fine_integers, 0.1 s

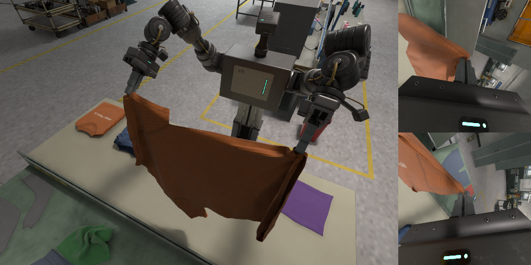R 749 -256 1628, 77 -6 -64, 62 -15 77, 3. L 746 262 1628, 77 -12 -63, 63 -8 77, 2. Base. Camera 1150 183 2016, -63 -30 -72, -45 89 2
74895,-25596,162758,18432,15447,8100,260,74616,26222,162848,17853,15525,7251,242,0,0,0

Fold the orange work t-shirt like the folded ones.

74865,-25602,162793,18423,15441,8103,427,74585,26234,162880,17837,15536,7258,160,251,-1,-85
